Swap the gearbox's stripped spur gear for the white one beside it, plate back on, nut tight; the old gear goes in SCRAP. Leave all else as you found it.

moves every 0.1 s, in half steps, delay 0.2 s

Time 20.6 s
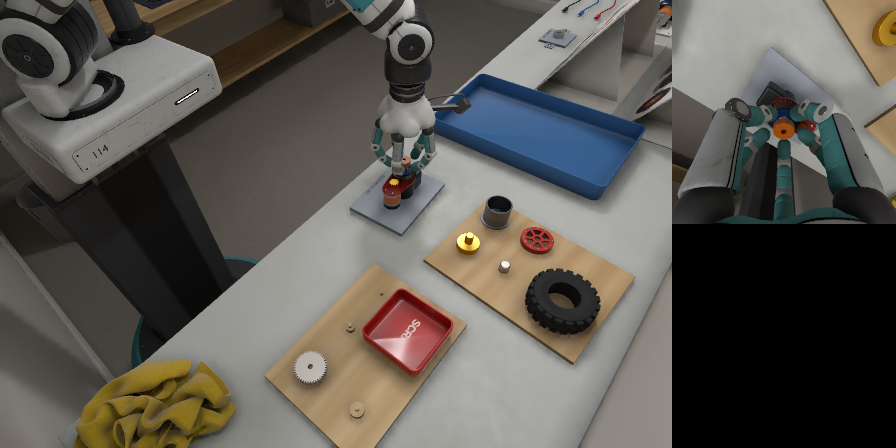C549 R517642415500600500416500446037t500473646i525492647m515521647r485521647l475492646e443510416

R497500499499500498500i499501500r501499500
Rt500503500i496502500m497496500r503496500l503501500
R497500502500500500500t500504500i495502500r503495500l504502500
Ri495502500m497496500r503495500
R497498499t500504501i495502500m497496500r503495500l504502501
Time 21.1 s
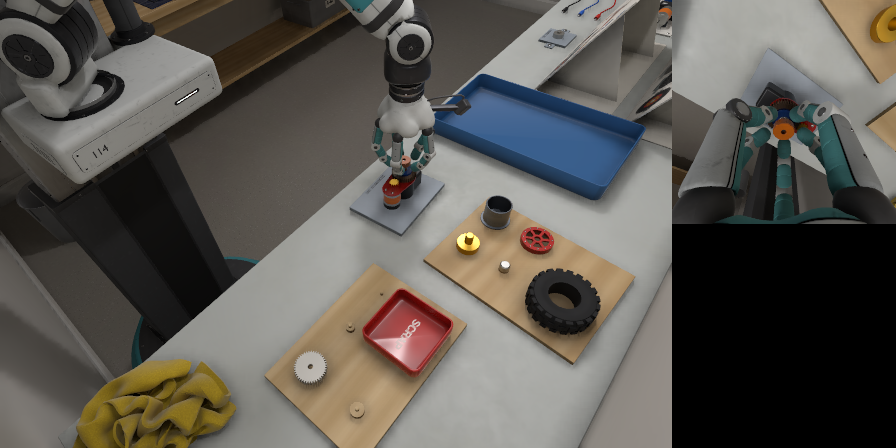C549 R518643415500600500415500447031t500476646i522493647m514519647r487518647l477492646e443510416

Rt500504501i495502500m497496500r504495500l504501501
Rt500505500i499500499r501499499l505501500
R497498499500496500500t500506500m500500499l506502499
R497498499500476500500t500504498i493503497m496494497r505494496l506502497
R497498499500452500500t500512493i481506490m489484489r513484489l517505490
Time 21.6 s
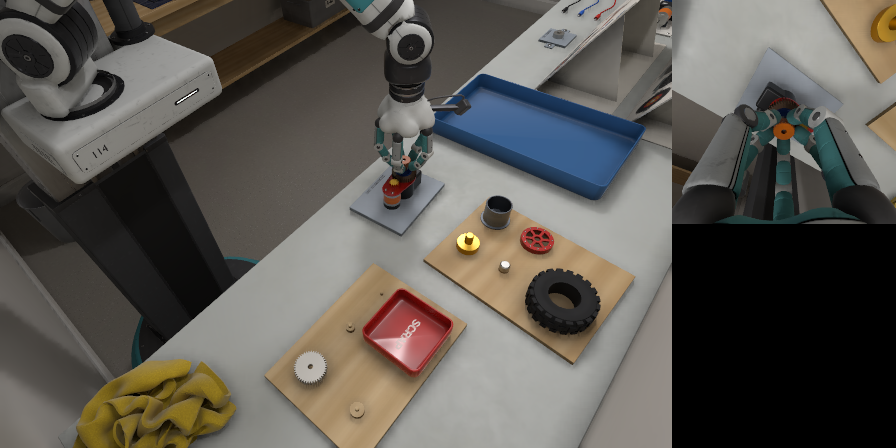C549 R518643415500600500416500446023t500481648i519494647m512516648r488516647l482494648e443510416

R497498499500426500500t500515490i476508486m485479485r516479485l522507485
R497498499500406500500i478507487m486481486r515480486l521507487
R497496499500396500500t500516490i476508485m485479484r517479484l523508485
R497496499500394500500t500519488i472509481m483476480r520476480l526510481
R497496499502396499500t500520488i471510480m482475480r520476479l527511480
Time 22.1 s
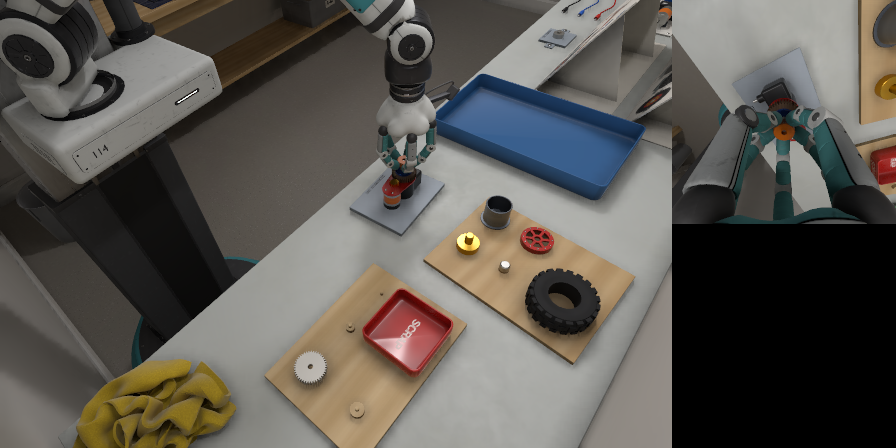C549 R518643415500600500471500404020t500482646i517494646m511515647r489514647l483494647e443510416

R497496499502396499500
R497496499500394500500
R497496499500394500500
R497496499500394500500
R497496499500396500500
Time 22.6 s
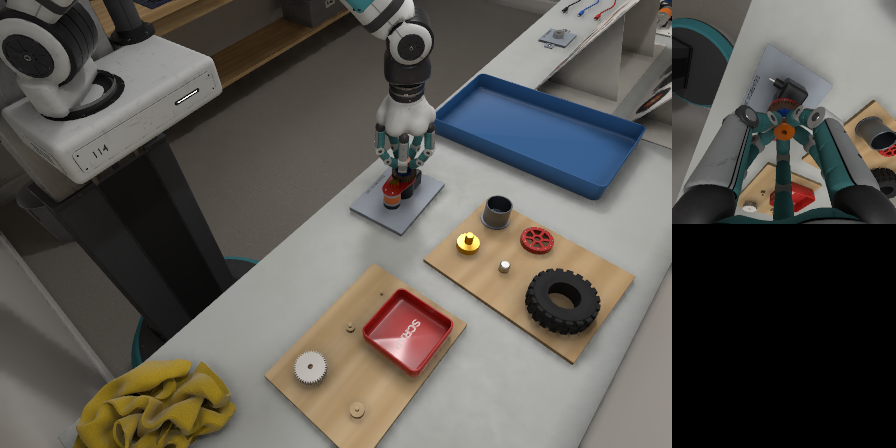C549 R518643415500600500563500422019t500482646i517494646m511514647r489514647l483495646e443510416

R497496499500396500500
R497496499500394500500
R497496499500394500500
R497496499500394500500m481476479r521476479
R497496499500396500500
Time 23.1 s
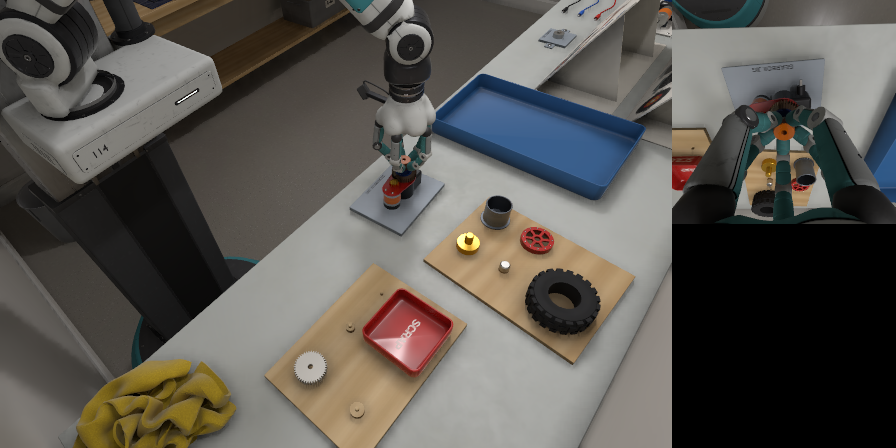C549 R518643415500600500600500508019t500482646i517494646m511514647r489514647l483495646e443510416

R498496501500396500500
R497496502500394500500
R496496501500394500500
R497496499500394500500
R497496499500394500500
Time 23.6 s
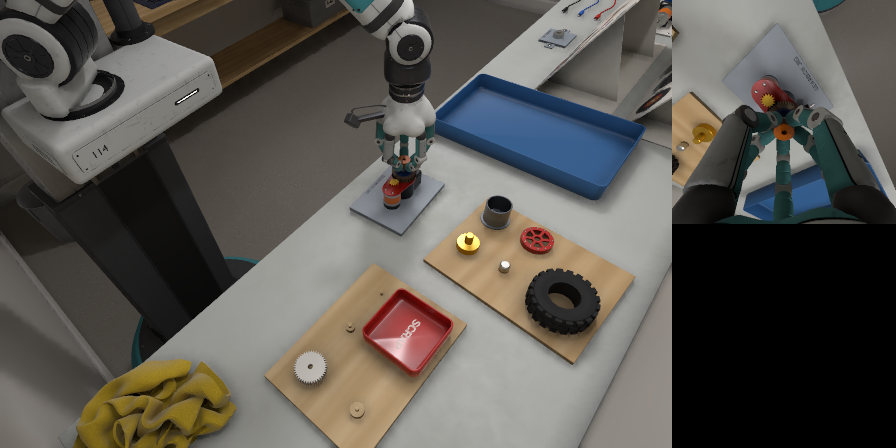C549 R518643415500600500550500586019t500482646i517494646m510514647r489514647l483495646e443510416

R496496501500394500500
R496496501500396500500
R496496501499396498500i472511480r522477479
R496496501499394498500
R496496501500394500500
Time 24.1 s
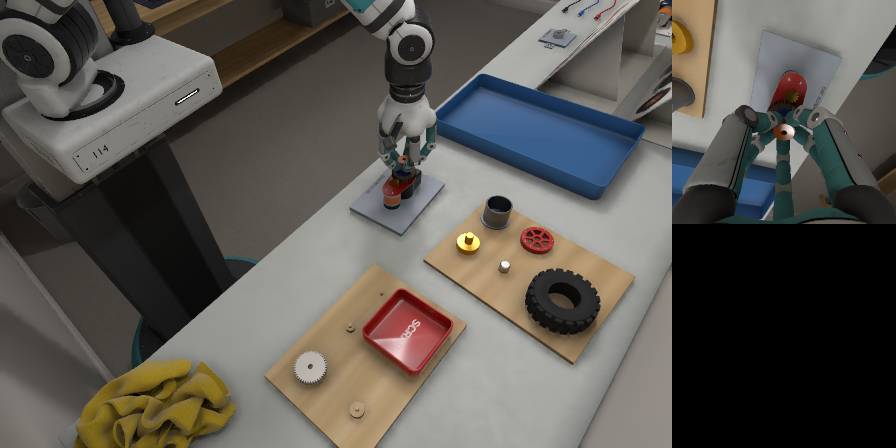C549 R518643415500600500457500590019t500482646i517494646m510514647r489514647l483495646e443510416

R496496501500394500500
R496496501500396500500
R496496501500426500500
R496496501500468500500
hold
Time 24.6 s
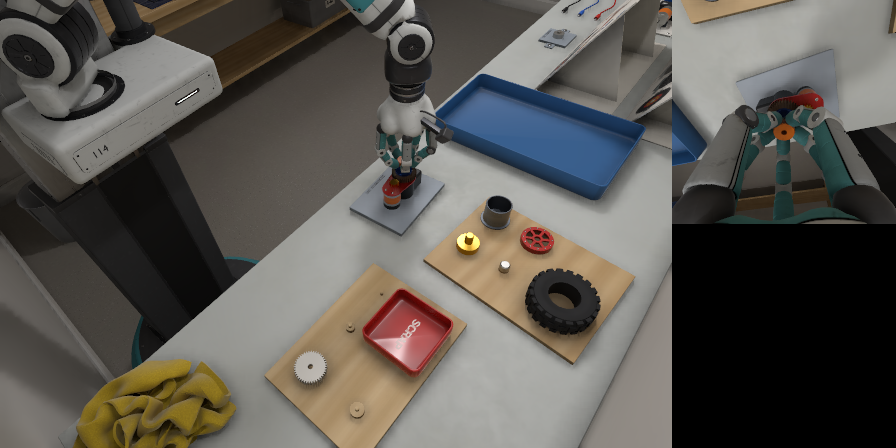C549 R518643415500600500403499524019t500482646i517494646m511514647r489514647l483495646e443510416

hold
Rt500513493i481508489m487483488r515484488l519508488
R496494501t500503499i495502498m497496498r504496498l505502498
Rt500499500i500500499m500501500r500501500l499500500
Ri500500499
R497496499t500500499i500500499m500500499r500500499l500500499
Rt500500499i500500499m500500499r500501499l500500499
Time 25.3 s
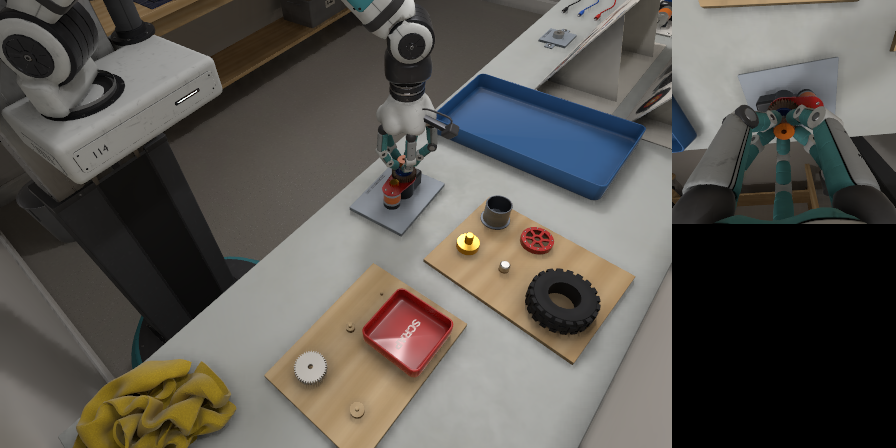C549 R517642415500600500402500521024t500480647i519493647m512516647r488515647l481494647e442510416

Rt500497499i503500499m502503499r498503499l497499499
R497498499499504498500t500494499i505499499m503505499r496506499l494498499
R497498499499522498500t500495500i505499500r497505500
R497498499500546500500t500498501i503499501m502502501l497499501
R497498499500574500500l499500501
R497498499500596500500
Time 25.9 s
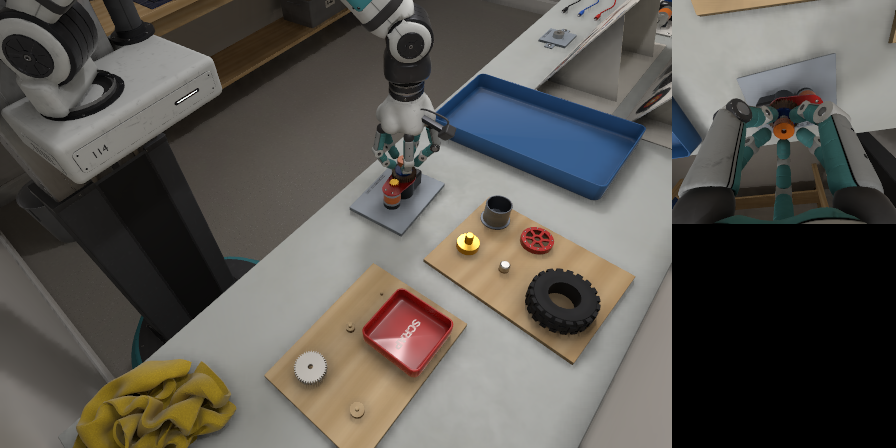C549 R517642415500600500407500537035t500474646i524492646m515520646r485520646l476492646e442510416

R497498499500604500500r501500500
R497496499500604500500
R497498499500604500500
R497498499500606500500
R497498499500606500500
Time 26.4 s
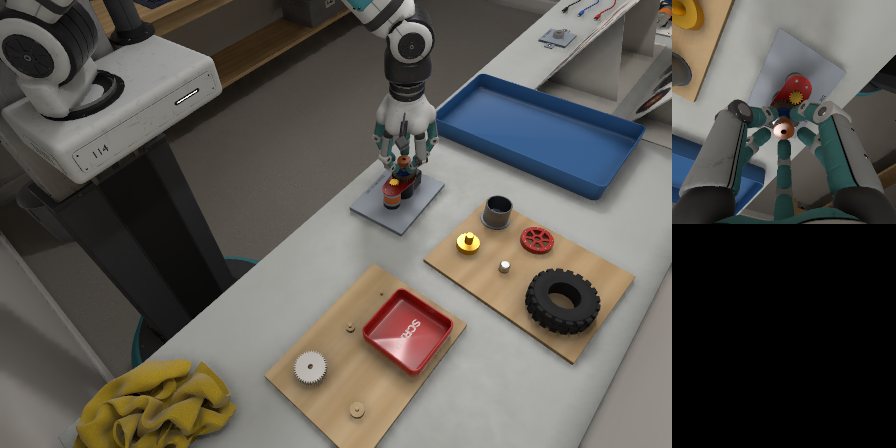C549 R517642415500600500473500596035t500475647i524492647m515520647r485521646l476492647e442510416

R498498501500604500500
R498498501500604500500
R497498499500606500500
R497496499499606498500
R497496499499604498500
